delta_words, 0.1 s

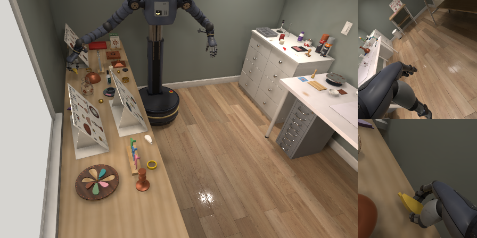R -800 1047 1782, 0 100 0, -66 0 -75, 30, tips 15 24 124, 23 69 126, 7 69 126, -10 41 58, -21 41 53. L 340 918 1997, 0 100 0, -29 0 96, 96, tips 15 12 123, 21 -106 124, 4 -106 125, -13 -107 122, -28 -104 102. Base. Camera 1890, 5 65 76, 100 -7 0

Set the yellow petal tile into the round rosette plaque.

R right 14 up 45 tipaway 0 close 15t501508499i499496499m500496499r500500500l500501499 L right 0 B500500500
